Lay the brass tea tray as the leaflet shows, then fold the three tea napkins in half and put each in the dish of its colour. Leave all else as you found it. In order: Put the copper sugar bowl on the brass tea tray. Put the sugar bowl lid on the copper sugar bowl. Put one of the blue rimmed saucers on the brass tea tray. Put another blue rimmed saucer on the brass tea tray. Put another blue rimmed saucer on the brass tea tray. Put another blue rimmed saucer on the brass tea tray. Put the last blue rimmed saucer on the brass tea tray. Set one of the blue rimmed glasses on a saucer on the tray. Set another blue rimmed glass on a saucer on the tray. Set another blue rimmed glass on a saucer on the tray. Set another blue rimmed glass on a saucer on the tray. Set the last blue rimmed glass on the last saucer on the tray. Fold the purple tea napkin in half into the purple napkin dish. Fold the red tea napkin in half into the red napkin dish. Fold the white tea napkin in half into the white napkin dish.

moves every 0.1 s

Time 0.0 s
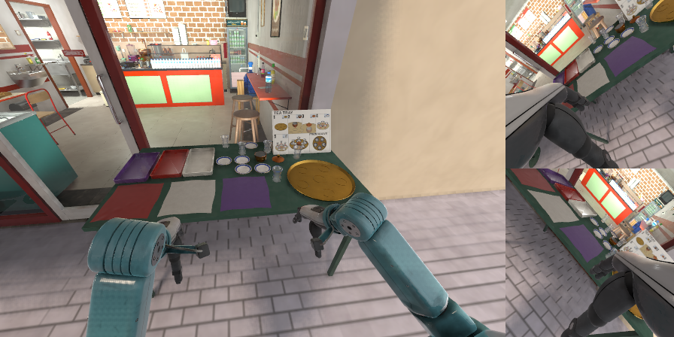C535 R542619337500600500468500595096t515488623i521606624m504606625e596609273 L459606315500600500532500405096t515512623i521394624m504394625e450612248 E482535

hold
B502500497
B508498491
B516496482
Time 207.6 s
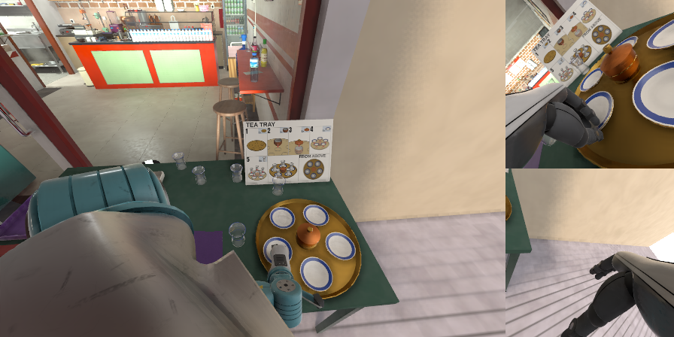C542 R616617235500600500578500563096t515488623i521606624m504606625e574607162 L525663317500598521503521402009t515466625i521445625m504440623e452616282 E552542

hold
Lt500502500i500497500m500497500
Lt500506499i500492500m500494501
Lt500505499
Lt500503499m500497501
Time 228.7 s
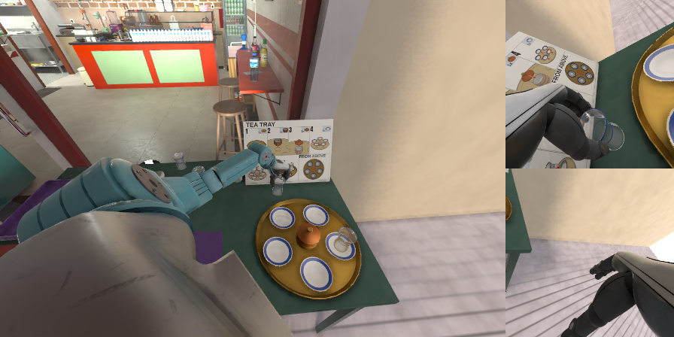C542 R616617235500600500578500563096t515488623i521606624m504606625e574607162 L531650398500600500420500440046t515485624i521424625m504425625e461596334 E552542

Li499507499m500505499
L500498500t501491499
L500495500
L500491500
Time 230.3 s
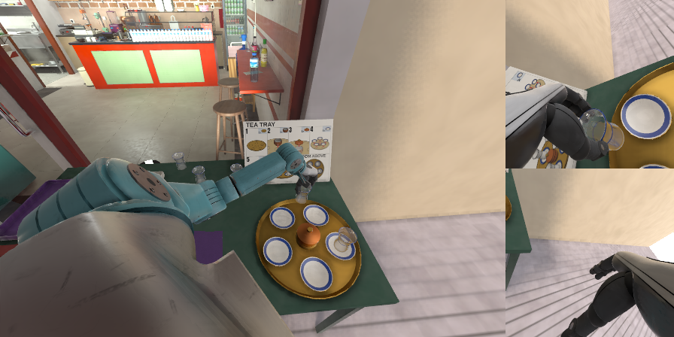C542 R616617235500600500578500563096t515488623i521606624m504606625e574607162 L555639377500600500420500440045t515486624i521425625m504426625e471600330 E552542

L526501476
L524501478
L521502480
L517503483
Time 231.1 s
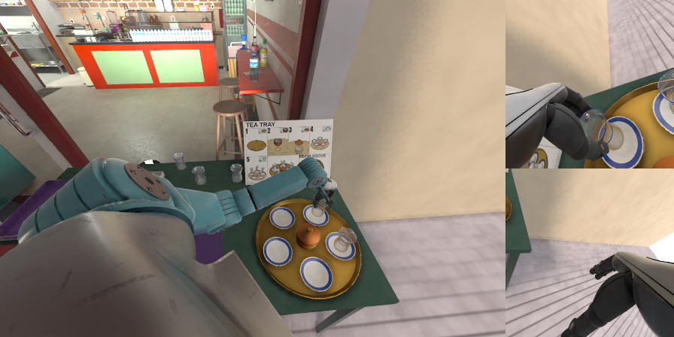C542 R616617235500600500578500563096t515488623i521606624m504606625e574607162 L568643365500600500420500440045t515486624i521425625m504426625e482603324 E552542

hold
hold
hold
L500504500
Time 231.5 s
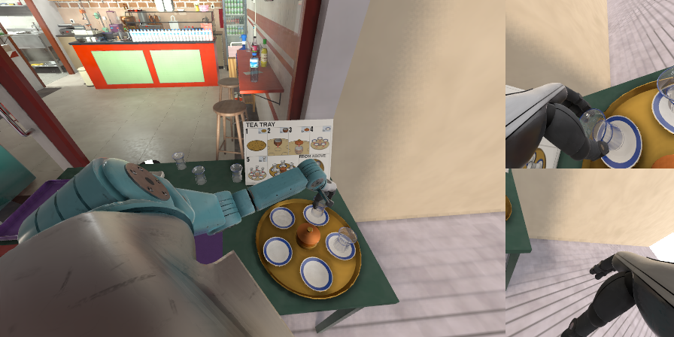C542 R616617235500600500578500563096t515488623i521606624m504606625e574607162 L568644365500600500420500440045t515486624i521425625m504426625e482603324 E552542

L499507500
L499508499
L500507499
L500505500
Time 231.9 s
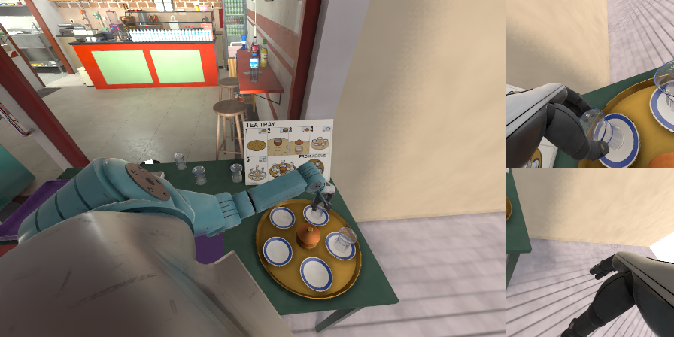C542 R616617235500600500578500563096t515488623i521606624m504606625e574607162 L568647365500600499420500440045t515486624i521425625m504426625e482604323 E552542

L500503500
hold
hold
L500500500
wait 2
Lt500495500i500503500m500502500
Lt501500500i500500501m500501500
Lt500501500i500499500m500499500
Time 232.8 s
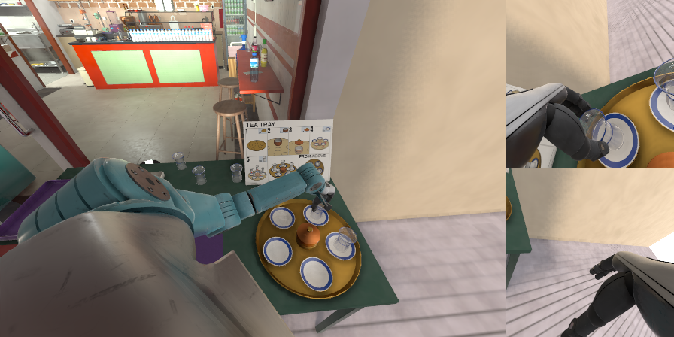C542 R616617235500600500578500563096t515488623i521606624m504606625e574607162 L568648365500600500420500440046t515486624i521424625m504426625e482604323 E552542

Lt500502500i500498500m500498500
hold
hold
Lt500504500i500495500m500494500
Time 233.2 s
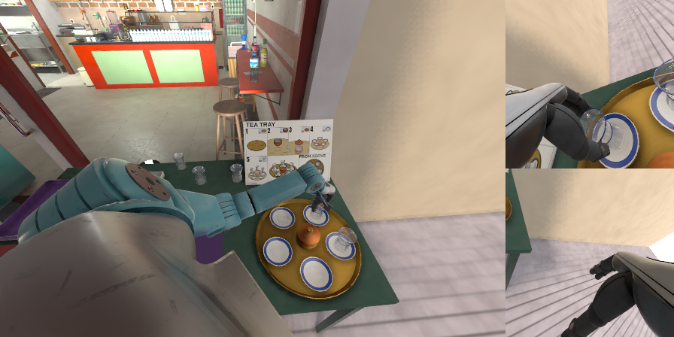C542 R616617235500600500578500563096t515488623i521606624m504606625e574607162 L568648365500600500420500440050t515488625i521422625m504424625e482604323 E552542

Lt500506500i500492500m500490500
Lt500504500
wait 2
Li500499500
Lt500505500i500495500m501495500
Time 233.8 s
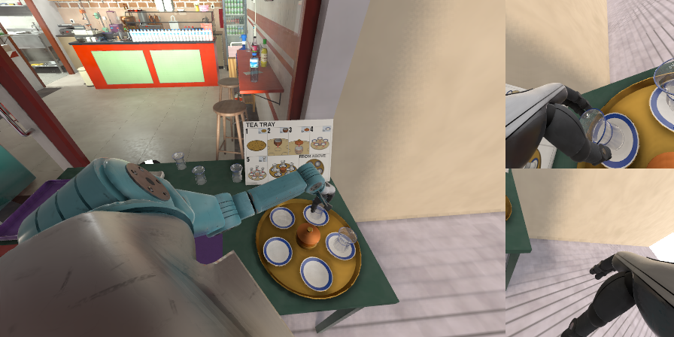C542 R616617235500600500578500563096t515488623i521606624m504606625e574607162 L568648365500600500420500440063t515492625i521414625m504414625e482604323 E552542

Lt500508500i500492500m501492500
hold
Lm500496500
hold
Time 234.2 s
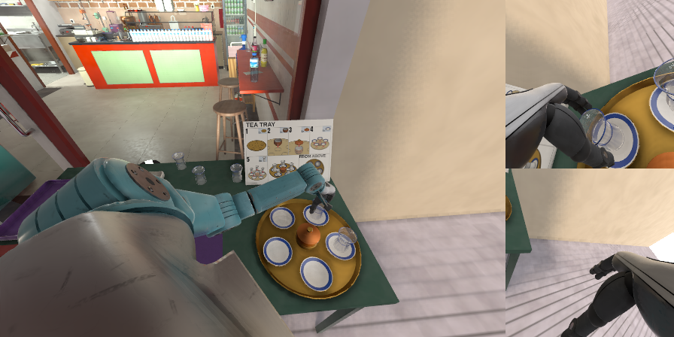C542 R616617235500600500578500563096t515488623i521606624m504606625e574607162 L568648365500600500420500440079t515500625i521407625m504406625e482604323 E552542

hold
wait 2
L500493500t501501500i500498500m500499500
L500486500t501503500i500497500m500497500
L500478500i500497500
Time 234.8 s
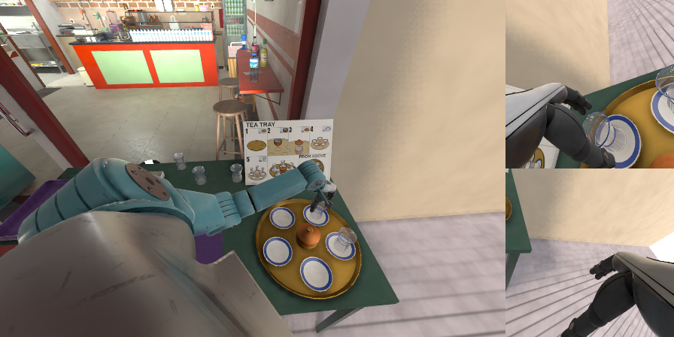C542 R616617235500600500578500563096t515488623i521606624m504606625e574607162 L568644365500600500420500440083t515502624i521404625m504405625e482603324 E552542

L497475501500499500500i500498500m500497500
L487475504500496500500t500502500i500498500m500497500
L474479507500492500500m500498500
L462487511500488500500
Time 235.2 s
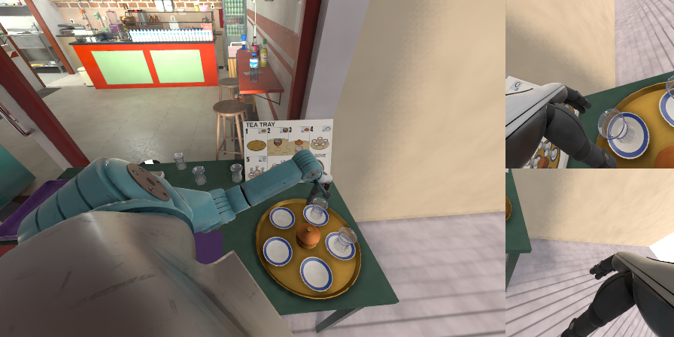C542 R616617235500600500578500563096t515488623i521606624m504606625e574607162 L561635367501600500425500434088t515505624i521402625m504402625e478603325 E552542

L456494513500486501500
L453498515500485501500
L452498515500485500500
L453498514500485500500
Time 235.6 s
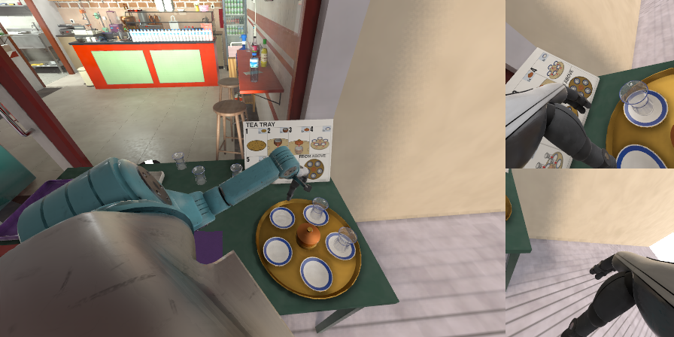C542 R616617235500600500578500563096t515488623i521606624m504606625e574607162 L541633373501600500441501419088t515505624i521402625m504402625e464604324 E552542

L453499513500485501500
L453499514500485501500
L453499515500485501500e470496496
L454499516500484500500
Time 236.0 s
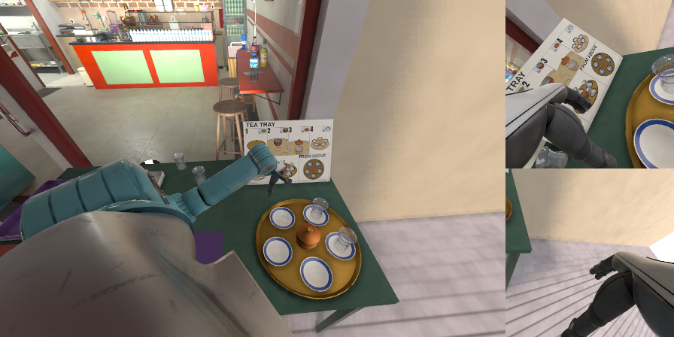C542 R616617235500600500578500563096t515488623i521606624m504606625e574607162 L521633379500600500460500408088t515505624i521402625m504402625e451604322 E552542

L455499517500483500500
L457500520499483500500t500495501i500503501m500502500
L459500523500482501500t500498500i500502500
L462502524500482501500t500497500m500501500
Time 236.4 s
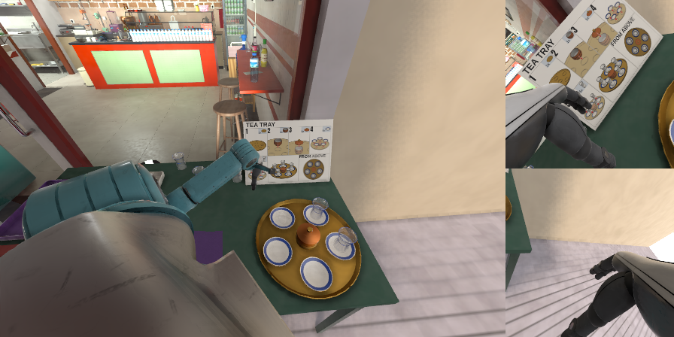C542 R616617235500600500578500563096t515488623i521606624m504606625e574607162 L504633387500600500484500401083t515502625i521404626m504403625e444603320 E552542

L463503524500482501500t500495500i500503500m500502500
L464503525500482501500t500501500i500499500m500501500
L465503527500482500500t500497500i500502500m500502500
L472504533500485500500t500502500i500499500m500501500
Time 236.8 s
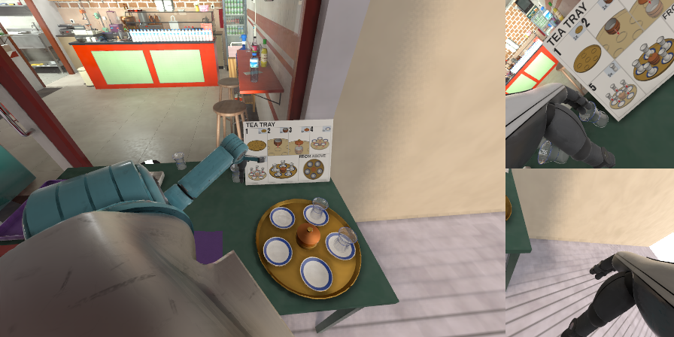C542 R616617235500600500578500563096t515488623i521606624m504606625e574607162 L489634397501600499510499400080t515500625i521405626m504405625e443602320 E552542

L479505538501489501500t500503500i500498500m500498500
L487505540501493501500m500498500
L493505537501496500500t500504500i500498500m500497500
L497506531501497500500
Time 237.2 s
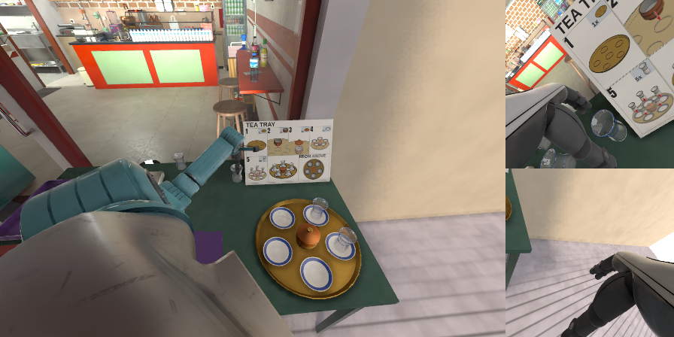C542 R616617235500600500578500563096t515488623i521606624m504606625e574607162 L484636413500600499519499402087t515504625i521402626m504402625e448599327 E552542

L498508524
L500511515
L500511506
L501508501500500500500
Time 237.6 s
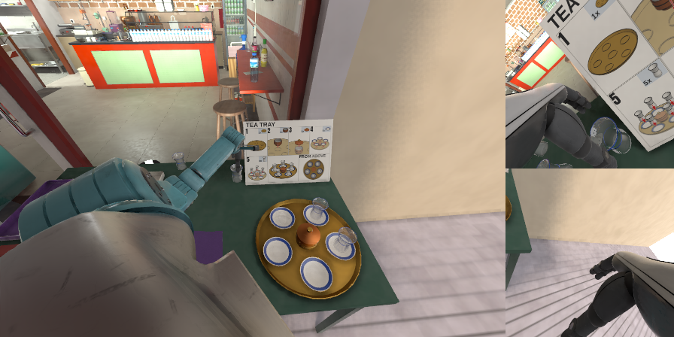C542 R616617235500600500578500563096t515488623i521606624m504606625e574607162 L483640418500600500520500402088t515505625i521402626m504402625e452597331 E552542

hold
hold
hold
L499505500i500499500
L499510500t500497500i500502500m500502500
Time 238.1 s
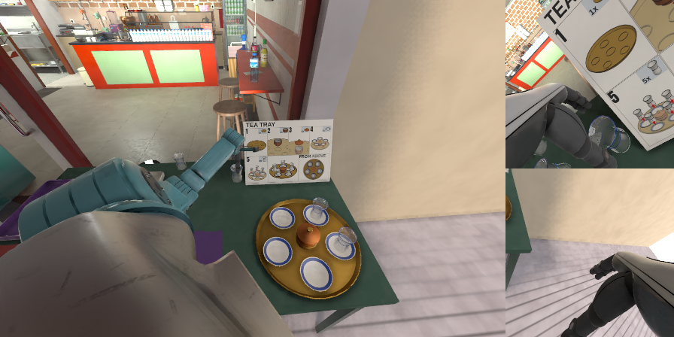C542 R616617235500600500578500563096t515488623i521606624m504606625e574607162 L483642418500600500520500402088t515505625i521402626m504402625e452597331 E552542

L499513499t500499500i500501500
L499514499t500497500i500504500m500505500
L500514499t500497500i500504500m500505500
L500512499m500505500
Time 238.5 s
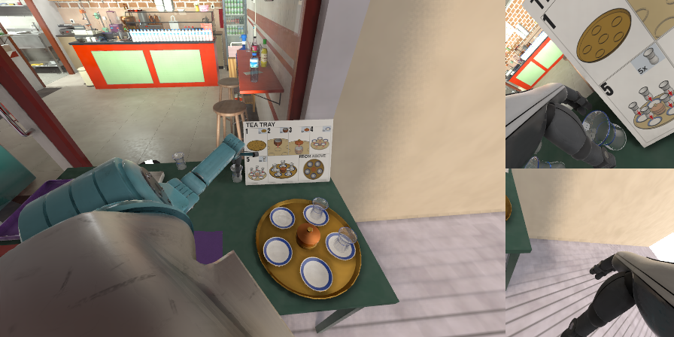C542 R616617235500600500578500563096t515488623i521606624m504606625e574607162 L483648418500600499520499402080t515501625i521406626m504407625e453599330 E552542

L500509500i500503500
L499507500t500498499
Li500502500
L500501500t500497500
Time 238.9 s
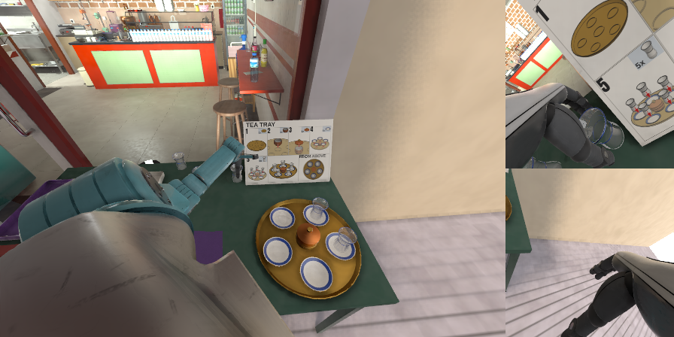C542 R616617235500600500578500563096t515488623i521606624m504606625e574607162 L483650418500600500520500402073t515498625i521409626m504409625e453599329 E552542

Li500502500m500502500
Li500500499m500501500
hold
Lt500497500i500503500m500505500
Li500506500
Li500507501m500505500
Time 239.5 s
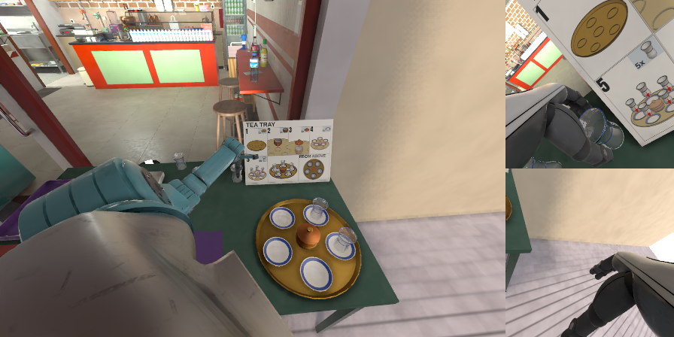C542 R616617235500600500578500563096t515488623i521606624m504606625e574607162 L483650418500600500520500402066t516495625i521414625m504414625e453599329 E552542

Lt500497500i500505500m500505500
Lt500497500i500505500m500505500
Li500504500m500505500
Lt500497500i500505500m500505500
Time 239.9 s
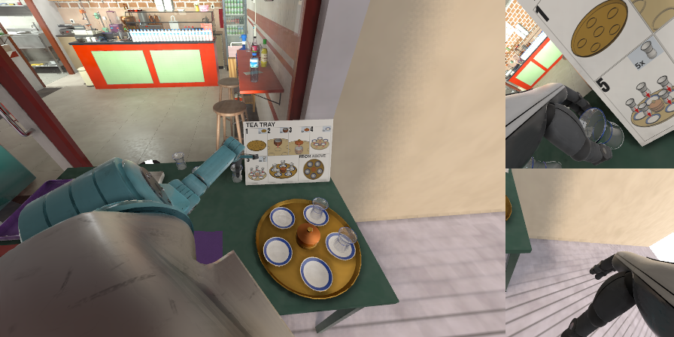C542 R616617235500600500578500563096t515488623i521606624m504606625e574607162 L483650418500600500520500402058t516492625i521419625m504419625e453599329 E552542

Lt500497500i500505500m500505500
Lt500497500i500505500m500505500
Lt500496500i500505500m500505500
Lt500496500i500505500m500505500
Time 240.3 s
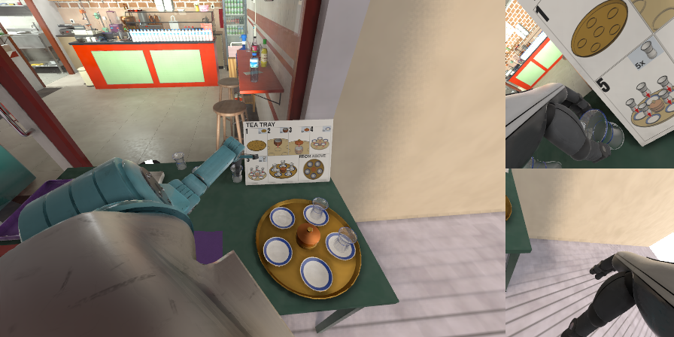C542 R616617235500600500578500563096t515488623i521606624m504606625e574607162 L483650418500600500520500402048t516489625i521425625m505425625e453599329 E552542

Lt500496500i500505500m500505500
Lt499500500i500501500m499500500
Lt500496499i500502499m500501499
Lt500491499i500505499m500502499
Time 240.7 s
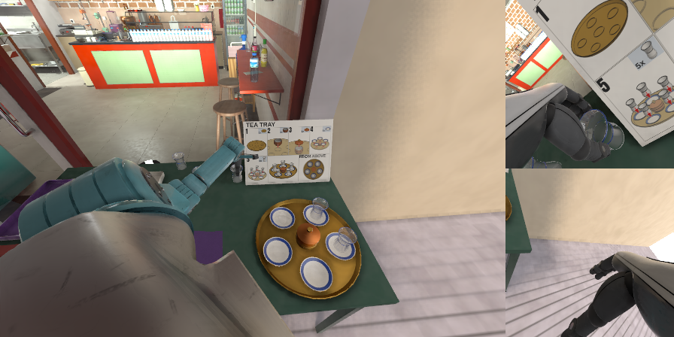C542 R616617235500600500578500563096t515488623i521606624m504606625e574607162 L483650418500600500520500402047t515488624i521426625m504427625e453599329 E552542

Lt501490499i500506499
Lt500490499i500507499m500504499
Lm500505499
Li500507499
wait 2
L500496501
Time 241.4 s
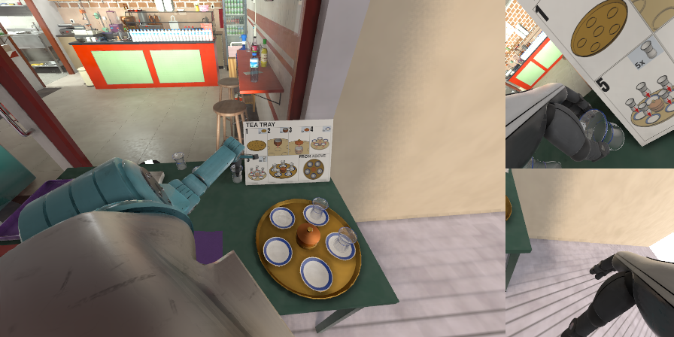C542 R616617235500600500578500563096t515488623i521606624m504606625e574607162 L483650418500600500520500402044t515487624i522427625m504428625e453599329 E552542

L500491500
L499486500e493497503
L499485499e492496502
L501484494500502500500
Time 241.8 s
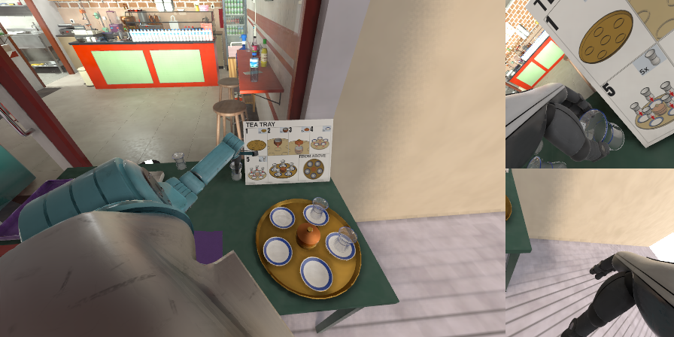C542 R616617235500600500578500563096t515488623i521606624m504606625e574607162 L482645418500600500520500402044t515487624i522427625m504428625e451598330 E552542

L503484486500504500500t501490499i499507499
L503489478499506500500
L504493473499508500500
L505496468499510500500
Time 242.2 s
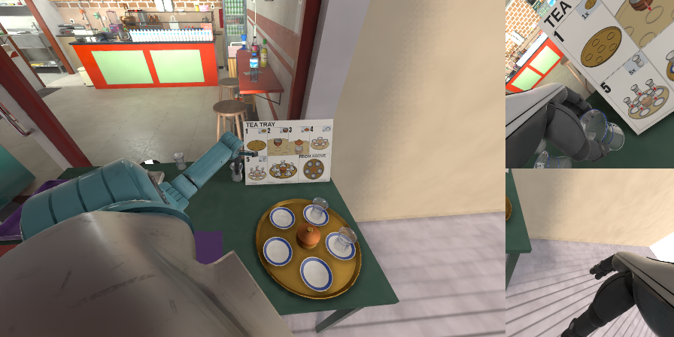C542 R616617235500600500578500563096t515488623i521606624m504606625e574607162 L484641410500600500512500401044t515487624i521427625m504428625e445599326 E552542

L506497465499511500500
L509498463499512500500
L512498463498514500500
L515499465498515500500
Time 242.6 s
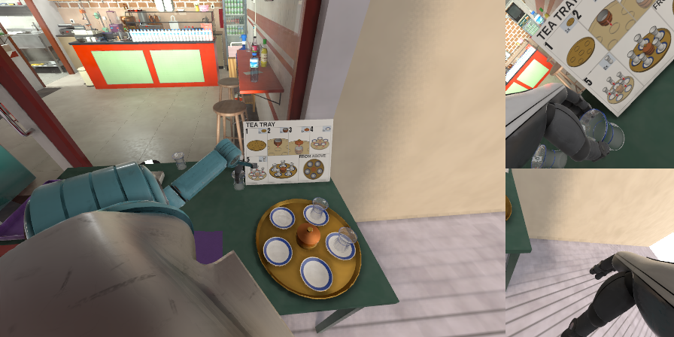C542 R616617235500600500578500563096t515488623i521606624m504606625e574607162 L488639395500600499495499400044t515487624i521427625m504428625e438601318 E552542

L517499468499515500500
L518500469499515500500
L519500469499515500500
L519500469499515500500
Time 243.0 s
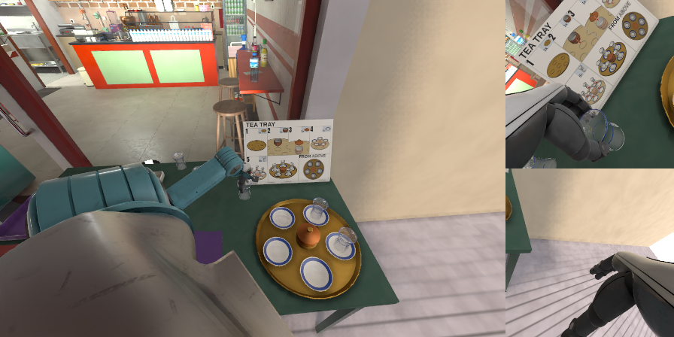C542 R616617235500600500578500563096t515488623i521606624m504606625e574607162 L495639382499600498473498404044t515487624i521427625m504428625e434602313 E552542

L519499469499515500500
L518499469499515500500e491497497
L517499469499515500500
L518499469499515500500
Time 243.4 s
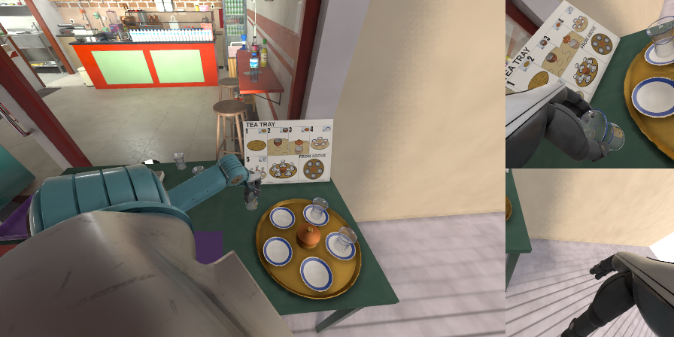C542 R616617235500600500578500563096t515488623i521606624m504606625e574607162 L503639369498600497453497412044t515487624i521427625m504428625e431601311 E552542

L519499469499515500500
L520499467499515500500
L520499465499514499500
L520500464500512499500
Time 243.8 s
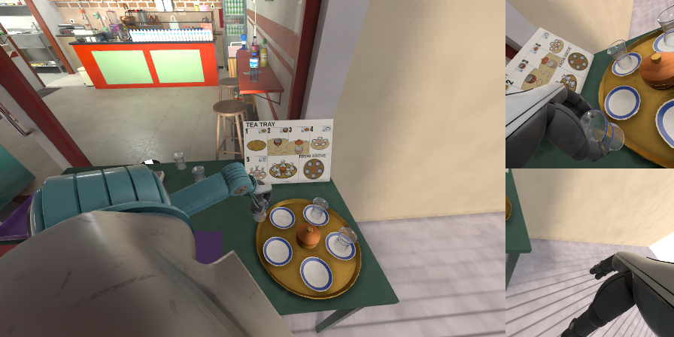C542 R616617235500600500578500563096t515488623i521606624m504606625e574607162 L511639355497600497436496423044t515487624i521427625m504428625e430601310 E552542

L521500464500511500500
L521500464500511500500
L521500464499511500500
L521500464499511500500
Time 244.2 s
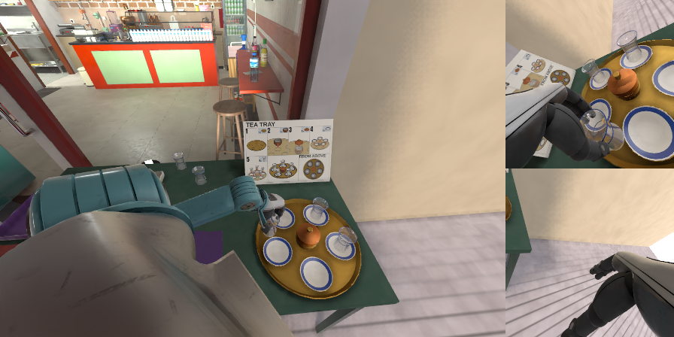C542 R616617235500600500578500563096t515488623i521606624m504606625e574607162 L520639340497600498424496435044t515487624i521427625m504428625e433604308 E552542

L521500465500511500500
L523500465500510500500
L525500467500509500500
L528500471499508499500
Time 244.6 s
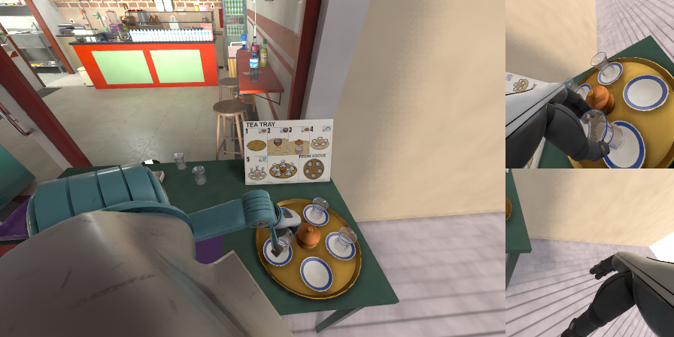C542 R616617235500600500578500563096t515488623i521606624m504606625e574607162 L530639326497600499416496446044t515487624i521427625m504428625e441608307 E552542

L531501476499506499500
L533501480499504500500
L532501482500503500500
L529500484500502500500
